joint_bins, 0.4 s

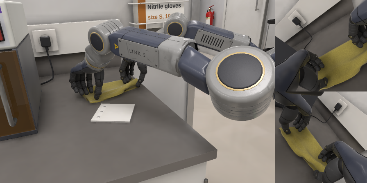R joints -44 55 34 61 -40 -63 18, 666 32 22, 17 3 -98, 98 -6 17, 32, tips 15 23 124, 21 71 125, 4 70 125, -12 71 122, -28 73 109. L joints 21 67 -52 46 58 -53 -14, 738 159 20, 14 -9 -99, -90 41 -16, 27, tips 15 -26 124, 21 -69 125, 4 -68 125, -12 -68 121, -28 -70 109. Torso joints 524. Camera 333 671 277, 41 -83 -38, -90 -42 -4

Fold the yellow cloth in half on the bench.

128 128 128 128 128 128 128 86 128 128 128 128 128 128 128 128 128 128 128 128 128 128 128 128 129 128 128 128 123 129 85 129 123 128 128 130 128 128 130 128 128 132 128 128 132 128 128
